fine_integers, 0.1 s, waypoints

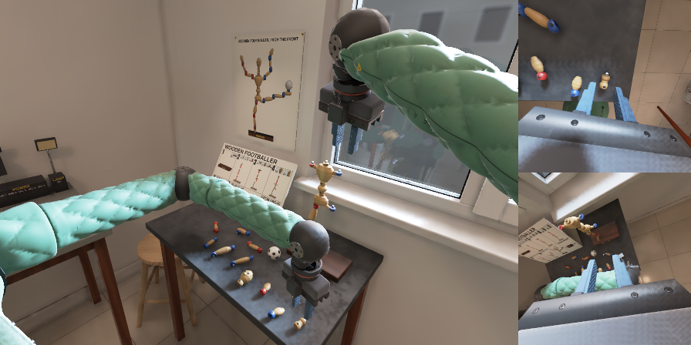R 725 -177 474, 39 16 -91, -8 -97 -21, 29. L 631 -177 67, 3 0 -100, -17 -98 0, 33. Camera 216 -413 630, 66 63 -39, 70 -72 2
72498,-17656,47430,-28909,1831,-5744,2926,63082,-17747,6651,31275,-2749,538,3258

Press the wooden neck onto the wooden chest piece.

72578,-17672,47459,-28923,1806,-5892,2926,62837,-17813,5942,31252,-2868,202,3258
